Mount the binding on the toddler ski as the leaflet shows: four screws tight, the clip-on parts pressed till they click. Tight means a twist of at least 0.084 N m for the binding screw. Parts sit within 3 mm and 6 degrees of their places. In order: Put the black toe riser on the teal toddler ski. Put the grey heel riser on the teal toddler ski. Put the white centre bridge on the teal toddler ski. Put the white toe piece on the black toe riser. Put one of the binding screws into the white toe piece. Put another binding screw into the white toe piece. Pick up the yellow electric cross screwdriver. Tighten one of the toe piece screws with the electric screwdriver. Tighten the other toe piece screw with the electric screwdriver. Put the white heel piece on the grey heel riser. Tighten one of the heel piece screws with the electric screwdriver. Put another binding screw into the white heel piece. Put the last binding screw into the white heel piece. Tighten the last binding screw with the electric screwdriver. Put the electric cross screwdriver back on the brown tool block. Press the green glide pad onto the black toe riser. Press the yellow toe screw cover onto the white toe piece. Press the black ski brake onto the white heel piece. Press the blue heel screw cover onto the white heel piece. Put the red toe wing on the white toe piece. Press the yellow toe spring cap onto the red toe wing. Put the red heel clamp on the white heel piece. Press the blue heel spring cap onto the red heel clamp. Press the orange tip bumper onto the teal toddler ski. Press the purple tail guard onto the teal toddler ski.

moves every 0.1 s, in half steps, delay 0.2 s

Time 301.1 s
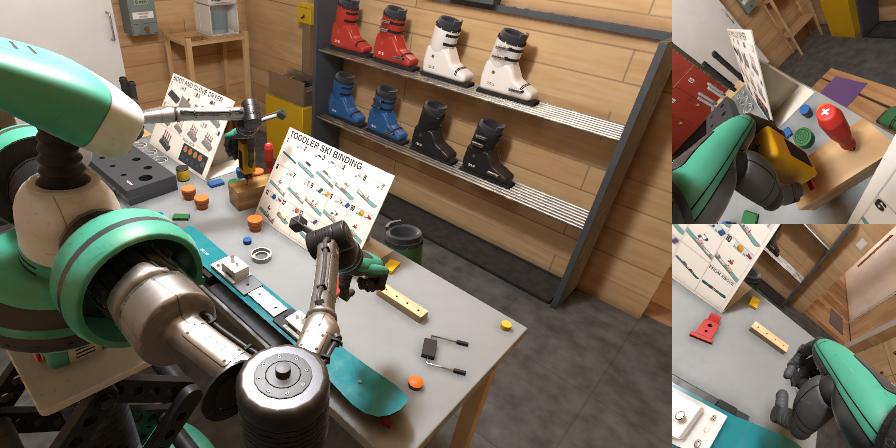C534 R523660429499600500571500571007t517531606i518563607m507544574r490540566l479539560e496606327 L441662586500600504553503415055t515489624i522418626m505420626r488426621l472420610e377610525

hold
L500492500
L500480500
L500462500
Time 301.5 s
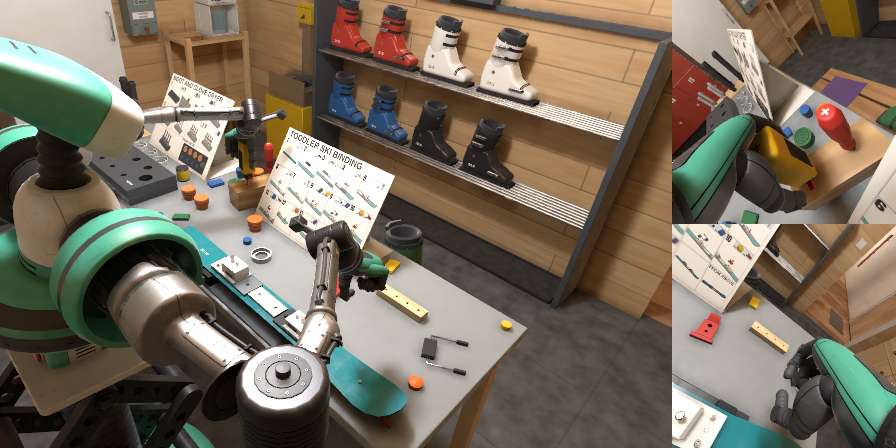C534 R523660429499600500571500571007t517531606i518563607m507544574r490540566l479539560e496606327 L441663586500600504553503415072t515497624i521410626m504410626r487410622l472409609e377610525

L500442500
L500430500
L500428500
L500438500
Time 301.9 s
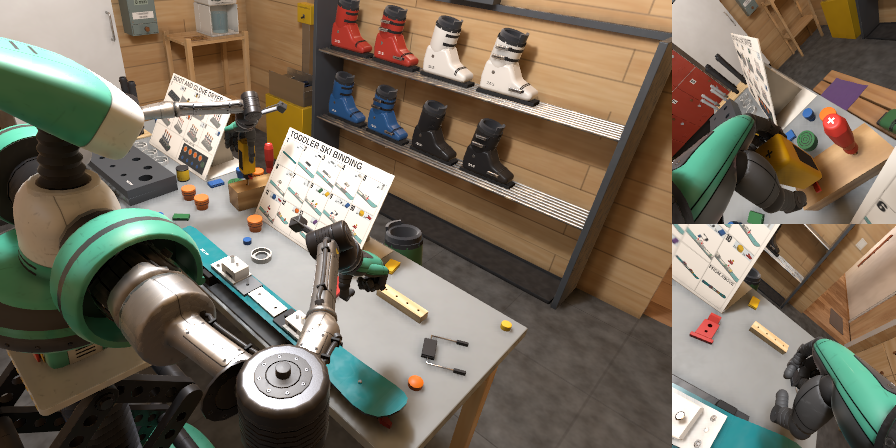C534 R523661429499600500571500571007t517531606i518563607m507544574r490540566l479539560e496606327 L441655586500600504553503415072t515497624i521410626m504410626r487409622l472409609e377607525

L500456500
L500474500
L500488500
hold
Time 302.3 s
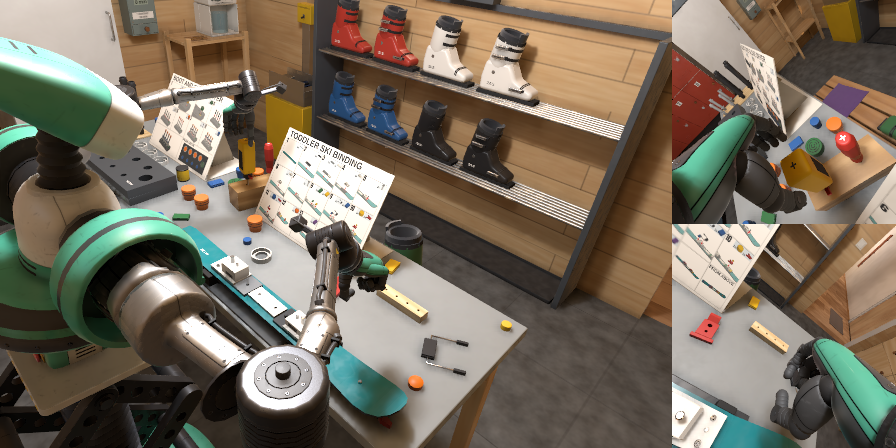C534 R523660429499600500571500571007t517531606i518563607m507544574r490540566l479539560e496606327 L441643586500600504553503415072t515497624i521410626m504410626r487409622l472409609e378602524

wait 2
Lt500501500i500498500m500499500r500501500
Lt500506500i501493500m501495500r500513498l501505501
Lt500511500i502488500m502490500r501541481l504530500
Lt500513499i502488499m502487500r502546461l507550480
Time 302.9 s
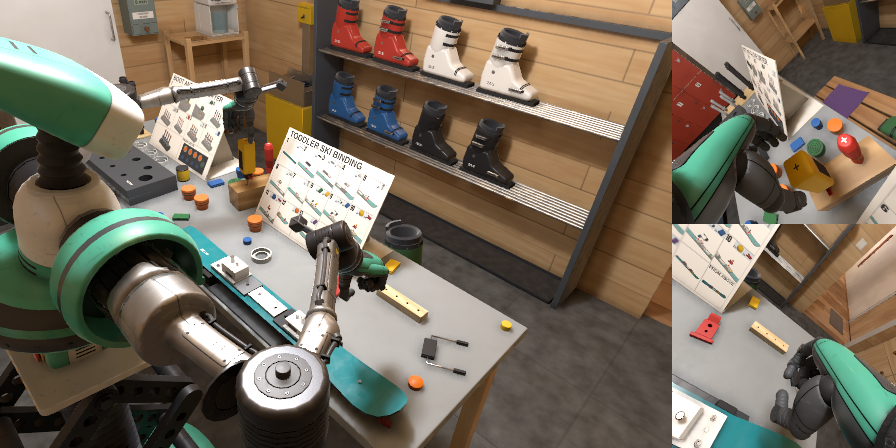C534 R523660429499600500571500571007t517531606i518563607m507544574r490540566l479539560e496606327 L441641586500600504553503415074t515497624i521409626m504409626r487410622l472409609e378602524

Lt500509498i502492498m502489499r502531452l505543455
Lr501511468l502518453
Lr501502487l499500474
Lt500501500m500499500r501500497l500498492
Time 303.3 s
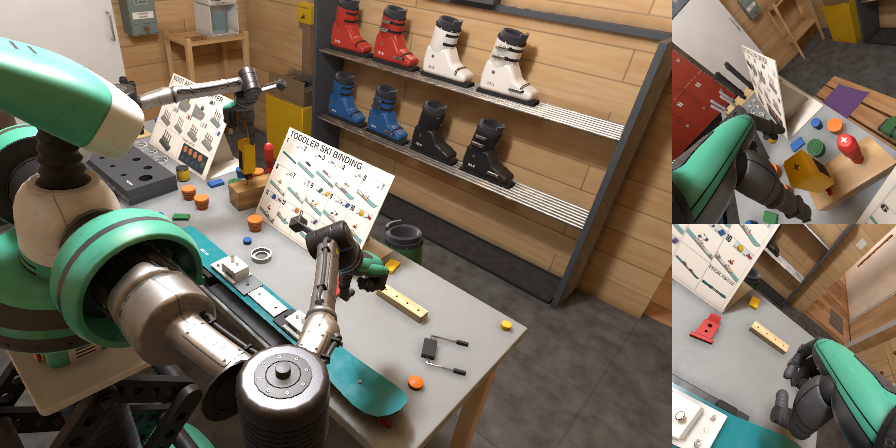C534 R523660429499600500571500571007t517531606i518563607m507544574r490540566l479539560e496606327 L441641586500600504553503415096t515511623i523396625m506395625r489459576l479464577e378602524

Li500497499r500500498l500499497
Lr500500496l501500498
hold
L499498498m500501500
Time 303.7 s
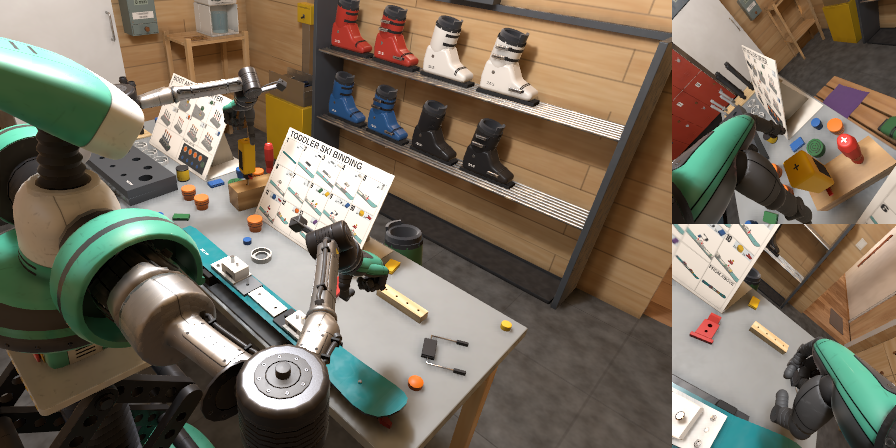C534 R523660429499600500571500571007t517531606i518563607m507544574r490540566l479539560e496606327 L441641586500600504553503415096t515513623i524397625m507393625r490460569l478461560e378602524

L495490496500506500500
L490490495500512500500t500499500i500501500
L480504491499522498500i501500500m500501500e449498509
L473522487497532499500t500498501i500501500m500503500e430502509
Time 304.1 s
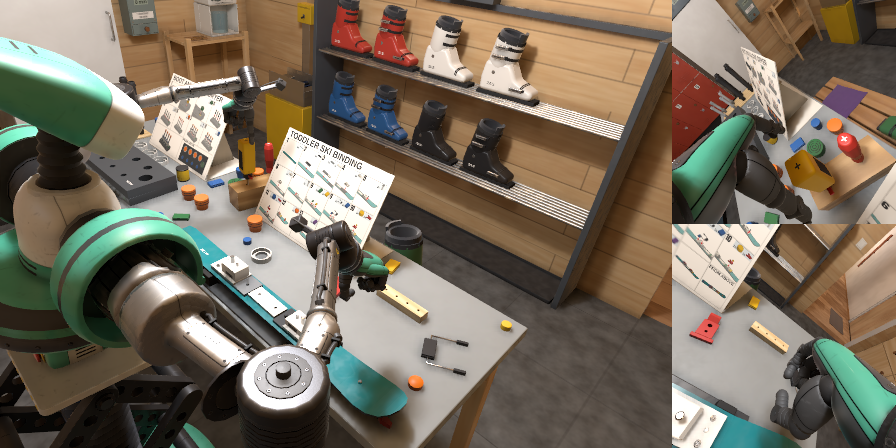C534 R523661429499600500571500571007t517531606i518563607m507544574r490540566l479539560e496606327 L440640586500600504550503414096t515512623i524396625m507394625r490460566l479461560e377602524

L469532484498536501500i500498499
L469532484498536501500t500497501i500499500m500503500
L470534483498536501500
L470534483497538499500t500497500i500499499m500502500
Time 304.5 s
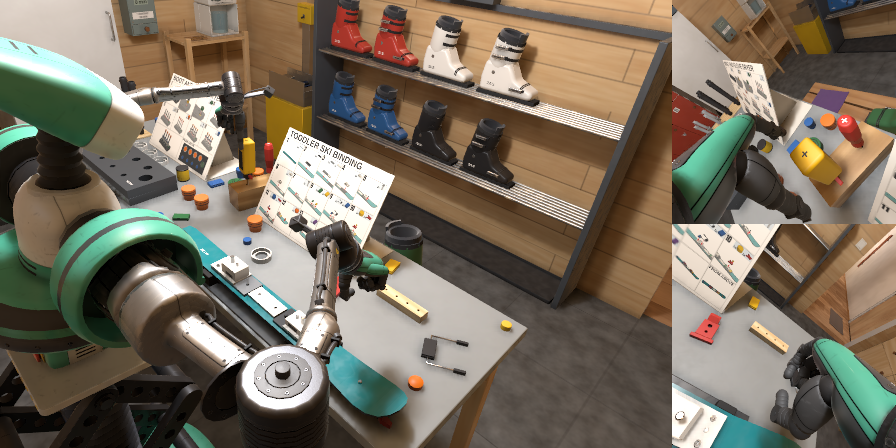C534 R523660429499600500571500571007t517531606i518563607m507544574r490540566l479539560e496606327 L435645583501600503530503405096t515510624i523401626m507397625r490460566l479461560e364602526

L470534483499538498500t500494502i500499500m500503501r500500499
L468532483500538500500t500499500m500501500
L468532483498538501500t500497500i500501500m500502500
L469532484498536501500t500490501i500506501m500505500r500500498l500500498
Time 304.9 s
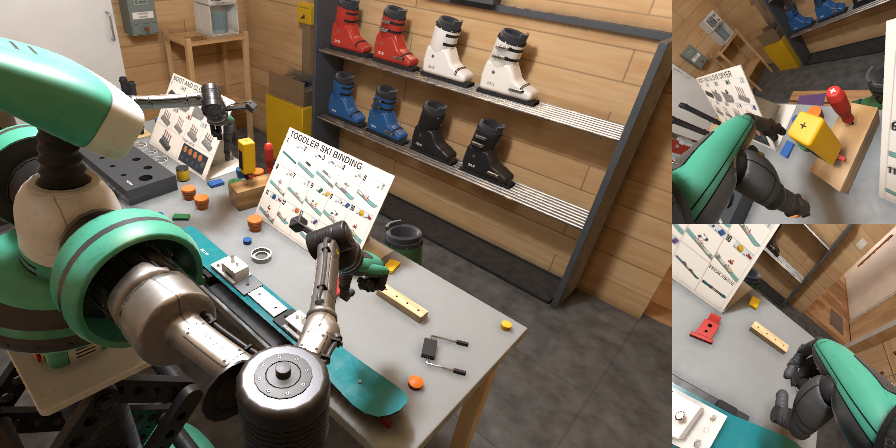C534 R523661429499600500571500571007t517531606i518563607m507544574r490540566l479539560e496606327 L429652579502600503503503400091t515505625i524398625m506400625r490460566l479461560e349606525

L470534483498536501500t500499500i500502500m500502500r500500501l500499500
L470532483499538498500t500499500m500502500r500500501l500500501
L468532483499538498500t500494500i500503500m500504500r500499499l500500499
L468532483498536501500t500500499i500502499m500502500r500499500l500501500
